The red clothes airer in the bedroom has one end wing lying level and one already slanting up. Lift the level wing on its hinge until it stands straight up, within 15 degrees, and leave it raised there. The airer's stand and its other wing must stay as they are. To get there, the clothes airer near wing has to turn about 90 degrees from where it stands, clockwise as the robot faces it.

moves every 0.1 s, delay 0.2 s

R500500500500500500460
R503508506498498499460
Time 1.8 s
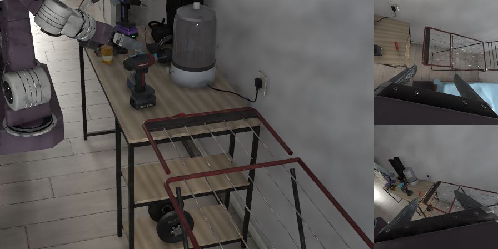C532 R473668625551551570582497442110e401631629 L457676720546588486515477404110e369631706

R508520514495494498460
R511531522493491497462
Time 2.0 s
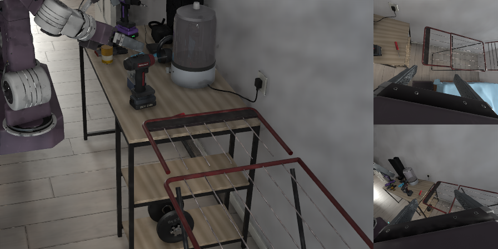C532 R474671627550551570583495444078e401631629 L457676720546588486515477404110e369631705

R513539526491489496500 L501500501
R514544528490489496500
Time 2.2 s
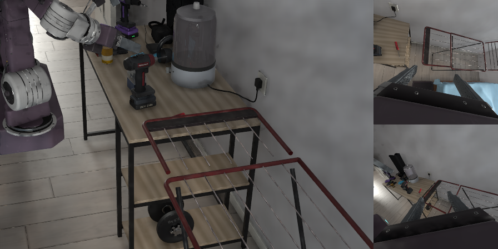C532 R475676630547553570586492449070e400631628 L457676720546588486515477404110e369631705

R514545529490489496500
R512545529490489496500
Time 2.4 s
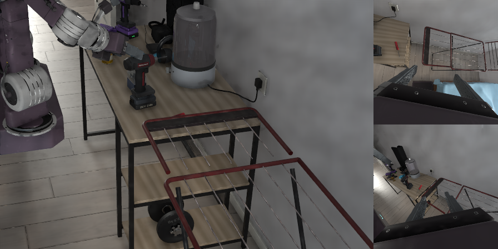C532 R478685636543557570589486457055e400631626 L457676720546588486515477404110e369631706

R511545529490489495500
R510545529490490495500
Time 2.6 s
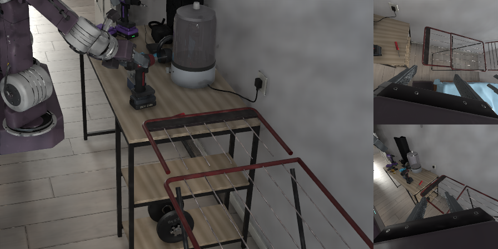C532 R481697644538561570592479468055e402631623 L457676720546588486515477404110e369631706

R509545530491490496500
R508545530491490496500
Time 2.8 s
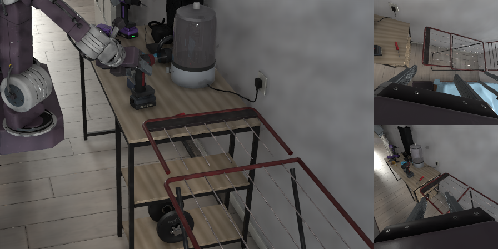C532 R483706650535564568594474477055e406631621 L457676720546588486515477404110e369631706

R507546530491491496500
R506546529492491496500
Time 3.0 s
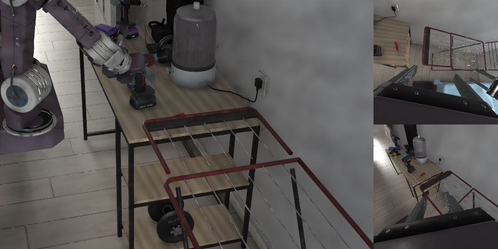C532 R484714655532567567594471484055e412631619 L457676720546588486515477404110e369631706

R505546529492491496500
R504545529492491496500
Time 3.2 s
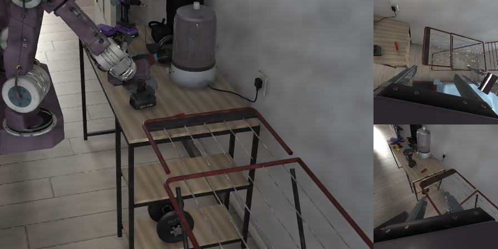C532 R486726663529570565594467494055e420632619 L457676720546588486515477404110e369631706

R502545530493492497500
R501546530493492497500
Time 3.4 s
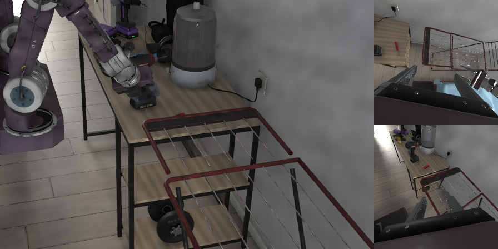C532 R486733668527572563594465500055e429634622 L457676720546588486515477404110e369631706

R500546530493492496500
R499546530493493496500
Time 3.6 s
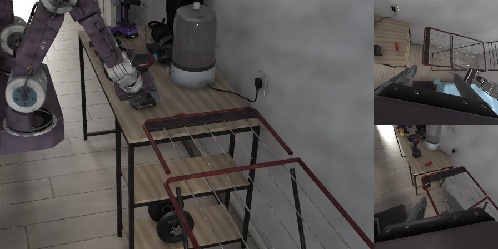C532 R487743674525575561593463508055e437638626 L457676720546588486515477404110e369631706

R498545529494493497500
R498545529494493497500
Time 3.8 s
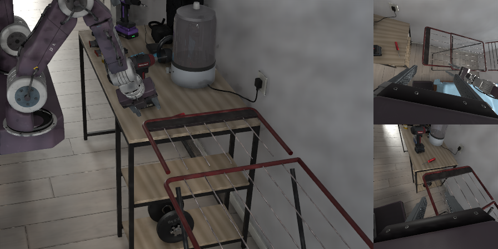C532 R486753681523577559591461515055e445642632 L458676721546588486515477404110e369631706

R497545530494494497500
R496542528495495497500
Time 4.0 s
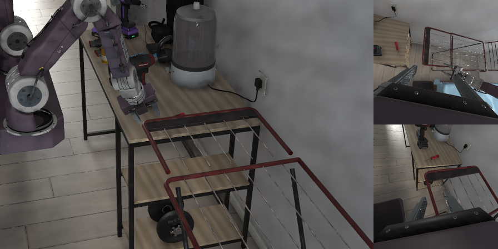C532 R486762687522579557589460521055e451649639 L458676721546588486515477404110e369631706

R495536524496495498500
R496523516498497498500
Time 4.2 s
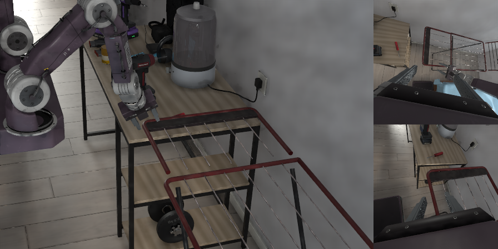C532 R485772693521581555588460526055e455655647 L458676721546588486515477404110e369631706

R498510506
R500501500500500499500
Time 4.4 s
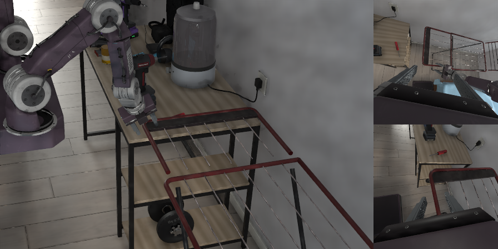C532 R484777697520582553587460529055e456660651 L458676721546588486515477404110e369631706

hold
R499499500
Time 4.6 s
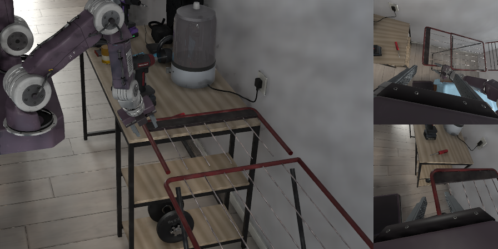C532 R484778697521582553586459530055e456661652 L458676721546588486515477404110e369631706

hold
hold
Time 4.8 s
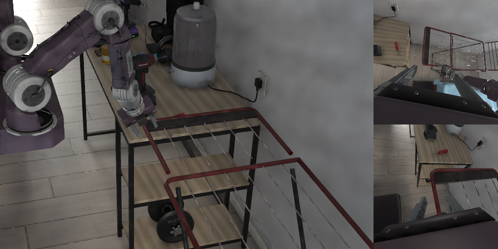C532 R484778697521582553586459530055e456661652 L457676721546588486515477404110e369631706

R505519512
R510537522
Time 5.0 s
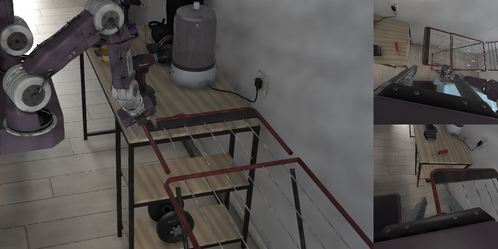C532 R484778697521582553586459529055e456661652 L458676721546588486515476404110e369631706

R510539523
R507528518
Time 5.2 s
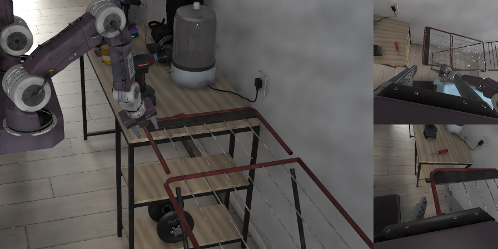C532 R486786702521582553586459530055e459668656 L457676720546588486515477404110e369631706

R503514509
R500504502
